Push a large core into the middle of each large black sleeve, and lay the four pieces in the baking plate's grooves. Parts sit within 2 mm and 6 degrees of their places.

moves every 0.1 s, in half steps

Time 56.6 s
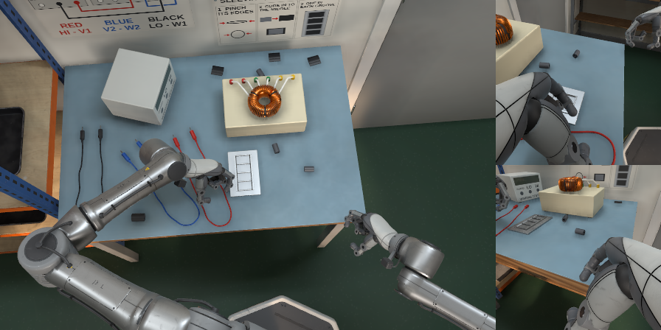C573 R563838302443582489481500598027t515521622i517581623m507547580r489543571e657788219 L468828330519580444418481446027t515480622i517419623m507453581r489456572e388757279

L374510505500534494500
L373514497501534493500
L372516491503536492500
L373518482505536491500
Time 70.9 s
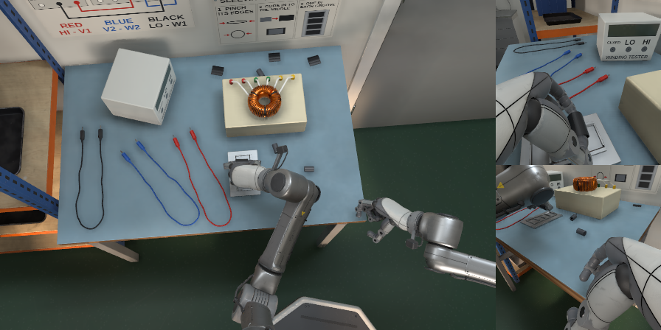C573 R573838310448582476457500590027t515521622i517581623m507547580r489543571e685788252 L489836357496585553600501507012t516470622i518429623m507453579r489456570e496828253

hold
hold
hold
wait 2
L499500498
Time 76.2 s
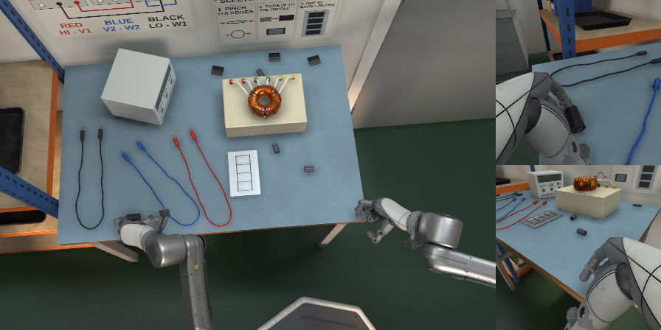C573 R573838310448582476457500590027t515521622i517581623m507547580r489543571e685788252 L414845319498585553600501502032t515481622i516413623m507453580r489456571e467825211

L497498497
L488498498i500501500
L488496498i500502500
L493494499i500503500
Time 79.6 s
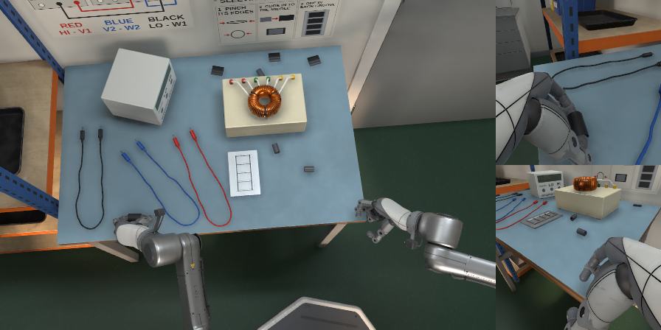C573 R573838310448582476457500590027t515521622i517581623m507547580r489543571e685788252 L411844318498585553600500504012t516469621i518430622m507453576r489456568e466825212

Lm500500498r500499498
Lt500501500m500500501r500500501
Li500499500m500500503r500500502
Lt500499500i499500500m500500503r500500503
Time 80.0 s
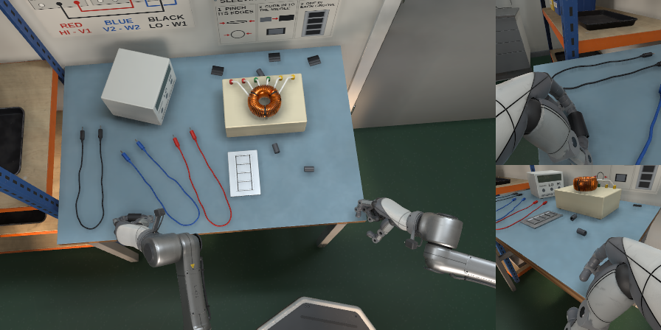C573 R573838310448582476457500590027t515521622i517581623m507547580r489543571e685788252 L411844318498585553600500504014t516471622i518429623m507453576r489456568e466825212

Lt500499500i500499500m500500502r500500502
hold
Lm500500501
Lr500500501
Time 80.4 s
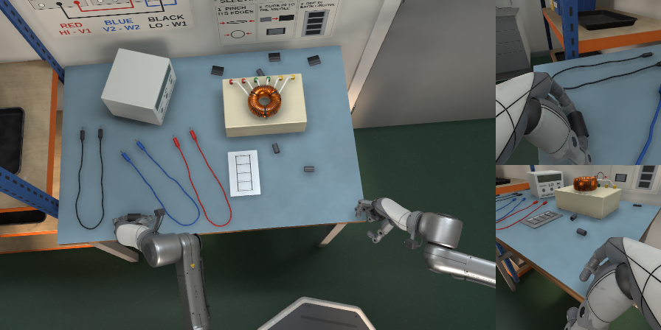C573 R573838310448582476457500590027t515521622i517581623m507547580r489543571e685788252 L411844318498585553600500504014t516470622i518428623m507453578r489456569e466825212

Lm500500501
hold
L507484501
L518460506
L541448520e501504528
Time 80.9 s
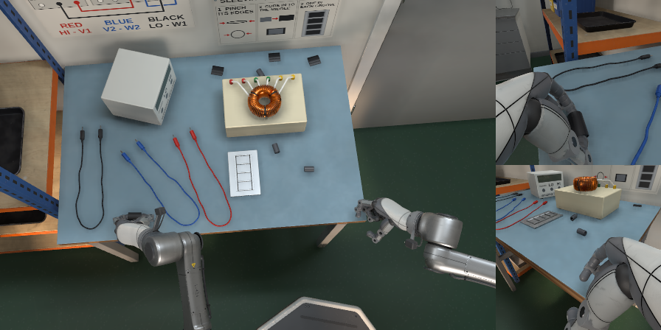C573 R573838310448582476457500590027t515521622i517581623m507547580r489543571e685788252 L412843319498585553600500504014t516470622i518428623m507453579r489456570e466825213

L570456533e516510543
L592468544498498501500e534516555
L601476549e544518562
L603480550e548516562
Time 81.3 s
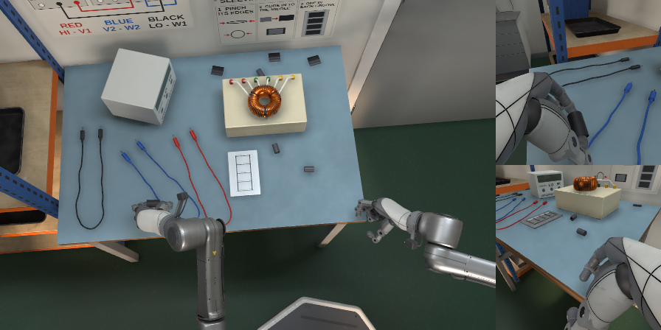C573 R573838310448582476457500590027t515521622i517581623m507547580r489543571e685788252 L429834327497585553600500505014t516470622i518428623m507453579r489456570e472828223

L603484550500500500500e552514561
L601488549e546508559
L602494550e523500555
L602498550499498498500e523498553
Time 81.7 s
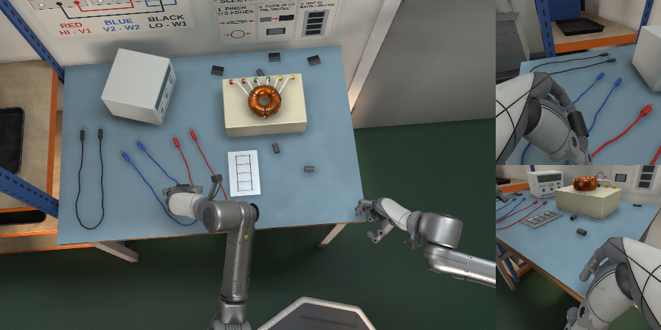C573 R573838310448582476457500590027t515521622i517581623m507547580r489543571e685788252 L450832338496585553600501506014t516470622i518428623m507453579r489456570e481830234

L601502549e532498556
L601506549e525496555
L601510549502500499500e527496554
L595514545e541496550
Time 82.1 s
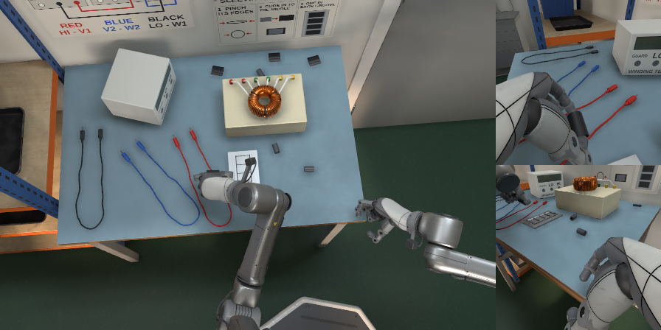C573 R573838310448582476457500590027t515521622i517581623m507547580r489543571e685788252 L471833348496585553600501507014t516470622i518428623m507453579r489456570e487829246

L589516541e550496546
L574514536499500498500
L555510527
L535506516
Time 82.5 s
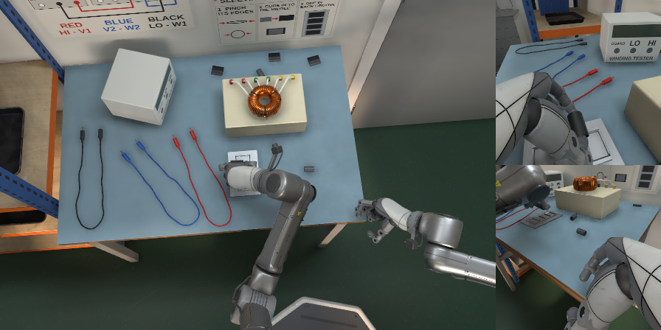C573 R573838310448582476457500590027t515521622i517581623m507547580r489543571e685788252 L487836356496585553600500508014t516470622i518428623m507453579r489456570e496828253

L515502505
hold
hold
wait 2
L497498499
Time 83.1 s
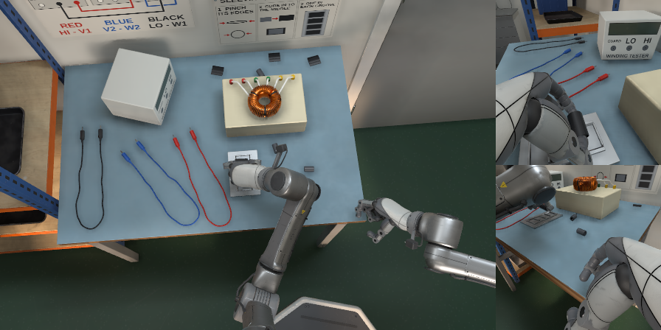C573 R573838310448582476457500590027t515521622i517581623m507547580r489543571e685788252 L489837357496585553600500508014t516470622i518428623m507453579r489456570e497828254

L497500499
hold
hold
hold
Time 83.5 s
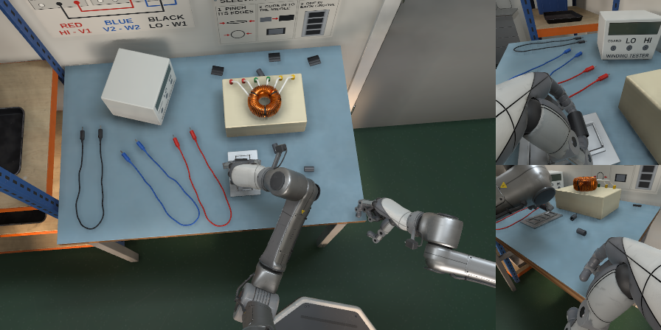C573 R573838310448582476457500590027t515521622i517581623m507547580r489543571e685788252 L489837357496585553600500508014t516470622i518428623m507453579r489456570e497828254

L472484486496500495500
L442472475490500491500
L420464464486502488500e456494503
L413464463486502488500e450492504
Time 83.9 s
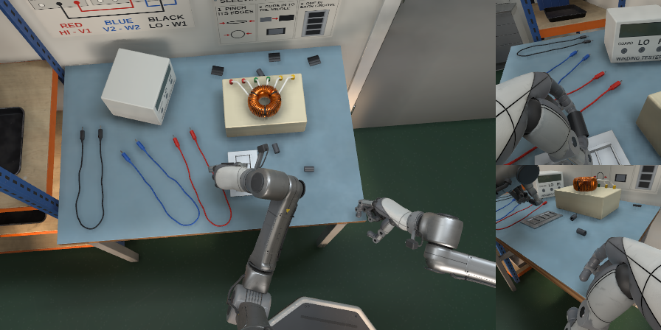C573 R573838310448582476457500590027t515521622i517581623m507547580r489543571e685788252 L477832352502588547600494507014t516470622i518428623m507453579r489456570e492828254

L409466460487500490500e451492501
L410470457488500492500e451492497
L410478456491502493500e448494489
L410484456493502494500e448494481
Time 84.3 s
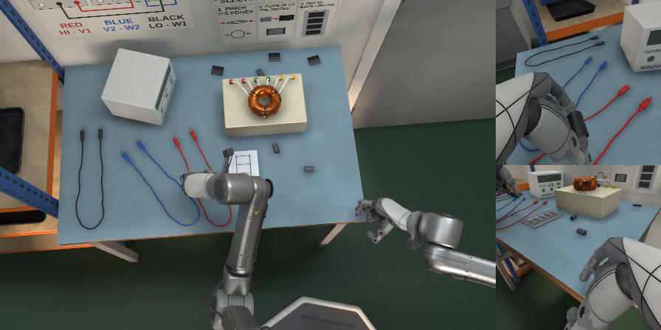C573 R573838310448582476457500590027t515521622i517581623m507547580r489543571e685788252 L461827344508591540599489507014t516470622i518428623m507453579r489456570e482827252

L409492454e450496469
L408496452e452496457
L410504451502500504500e454498448
L412510450504500505500e459498439
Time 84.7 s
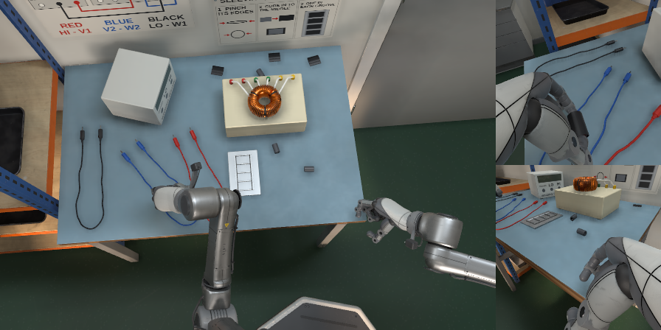C573 R573838310448582476457500590027t515521622i517581623m507547580r489543571e685788252 L440827334508591540599488506014t516470622i518428623m507453579r489456570e471826243

L415518449508500508500e467498427
L417524448510500509500e474498418
L420532449514500512500e482498410
L423540450516500513500
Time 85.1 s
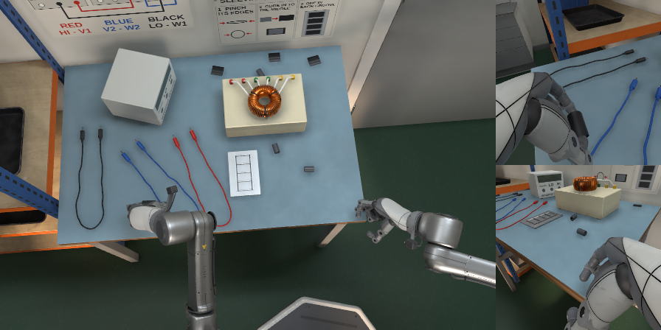C573 R573838310448582476457500590027t515521622i517581623m507547580r489543571e685788252 L424832325504589545600493505014t516470622i518428623m507453579r489456570e465825226

L433546454516500513500
L448548463514500512500
L469546478
L490538491504500505500
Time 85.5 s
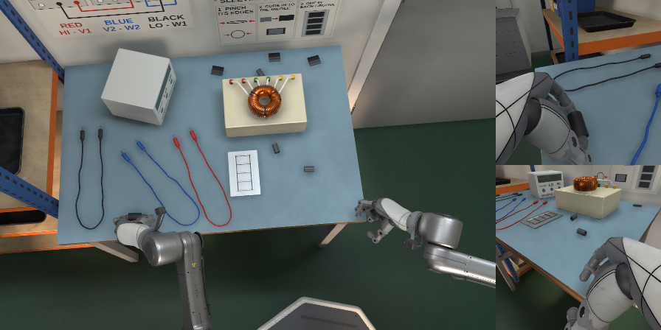C573 R573838310448582476457500590027t515521622i517581623m507547580r489543571e685788252 L412843318498585552600500504014t516470622i518428623m507453579r489456570e466825213

L502522499
hold
Lt500501500m500500501r500500501
L501498497
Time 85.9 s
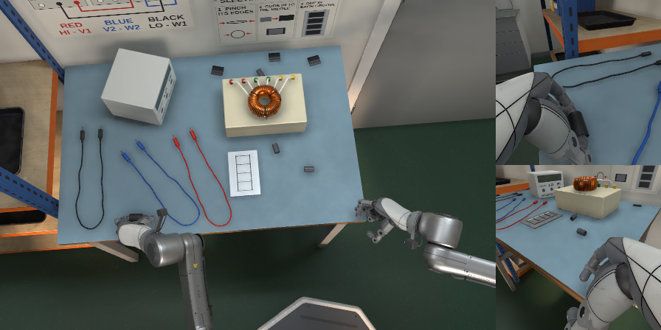C573 R573838310448582476457500590027t515521622i517581623m507547580r489543571e685788252 L412845318498585553600500504014t516470622i518428623m507453579r489456571e468826212

Li499500500
hold
Li499500501
hold
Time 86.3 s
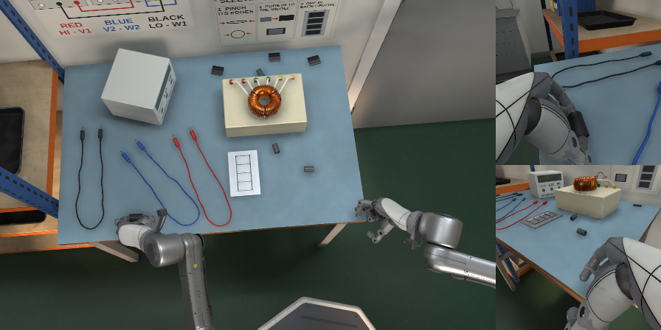C573 R573838310448582476457500590027t515521622i517581623m507547580r489543571e685788252 L412845318497585553600500504015t516471622i517427624m507453580r489456571e468826212

hold
hold
hold
hold
Li500500499
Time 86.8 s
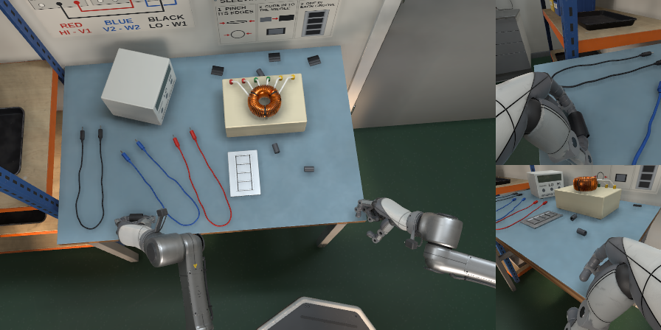C573 R573838310448582476457500590027t515521622i517581623m507547580r489543571e685788252 L412845318497585553600500504015t516471622i517427624m507453580r489456571e468826212

hold
hold
hold
L504496500
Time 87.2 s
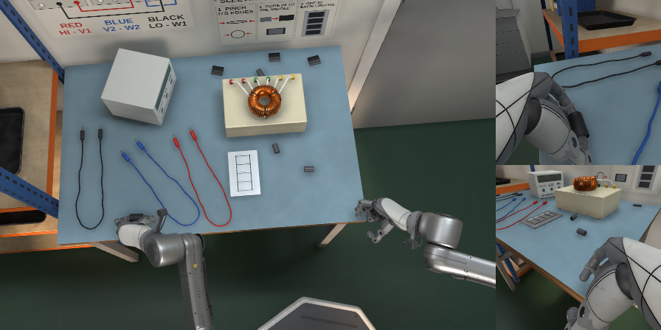C573 R573838310448582476457500590027t515521622i517581623m507547580r489543571e685788252 L412845318497585553600500504015t516471622i518427623m507453580r489456571e468826212

L524488511
L551480524
L574474536
L587470541500498500500e536514550
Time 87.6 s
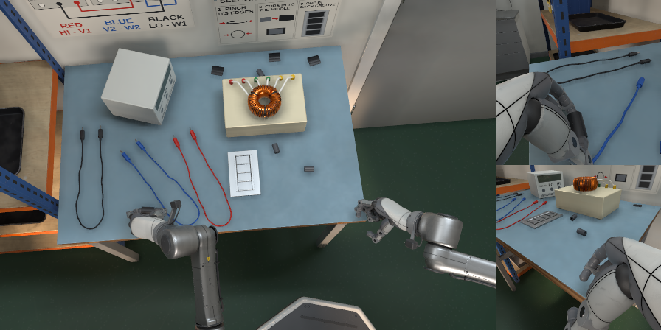C573 R573838310448582476457500590027t515521622i517581623m507547580r489543571e685788252 L423841324497585553600501504015t516471622i518427623m507453580r489456571e472828217

L593470545e539514555
L593474545e537510556
L594478547e515504552
L596482546499498498500e514502553
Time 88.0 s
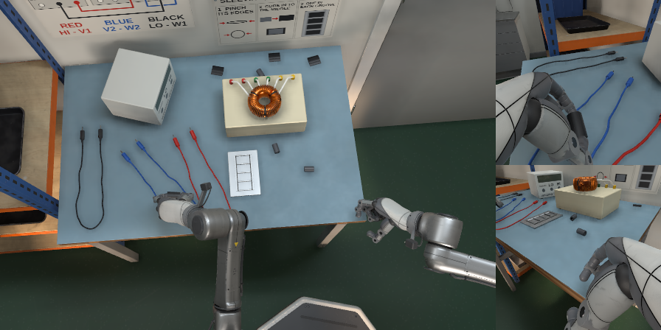C573 R573838310448582476457500590027t515521622i517581623m507547580r489543571e685788252 L443836334496585553600501505015t516471622i518427623m507453580r489456571e479830227

L596486546e524502557
L596490546e517498556
L596494546e519498555
L594498547e537498556
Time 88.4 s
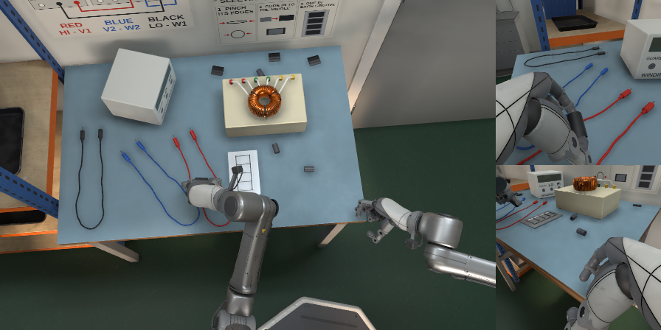C573 R573838310448582476457500590027t515521622i517581623m507547580r489543571e685788252 L463834344496585553600501506015t516471622i518427623m507453580r489456571e483830238

L594502547500498500500e552498556
L594506547e556496555
L587508541e553496547
L576508537501500497500e548494541
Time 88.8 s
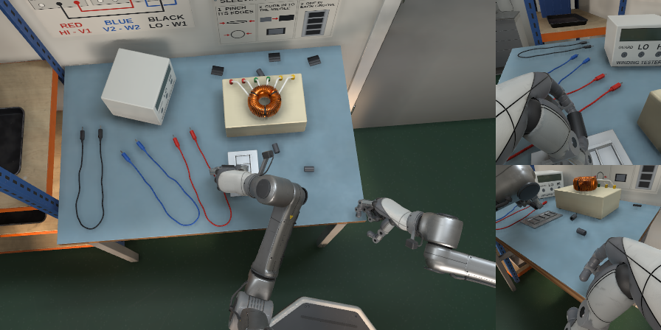C573 R573838310448582476457500590027t515521622i517581623m507547580r489543571e685788252 L481836353495585553600501508015t516471622i518427623m507453580r489456571e494829249

L559506527
L543506519
L521502509
hold
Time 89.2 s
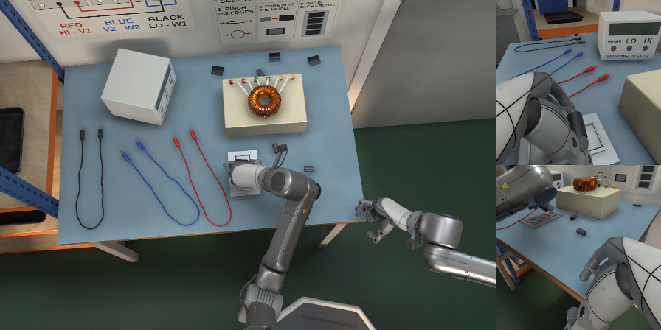C573 R573838310448582476457500590027t515521622i517581623m507547580r489543571e685788252 L489837357496585553600500508015t516471622i518427623m507453580r489456571e500828253

L499498498
hold
L500500500
L503504512500498500500
L507508521500494500500
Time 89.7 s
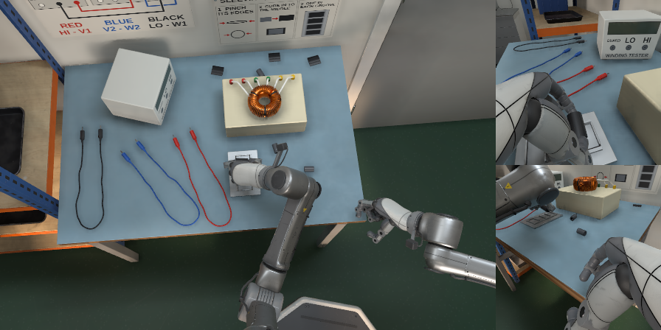C573 R573838310448582476457500590027t515521622i517581623m507547580r489543571e685788252 L490838359495585553600500509015t516471622i518427623m507453580r489456571e500828254

L507514523500494500500
L505520517500496500500
L501520508
L498518501
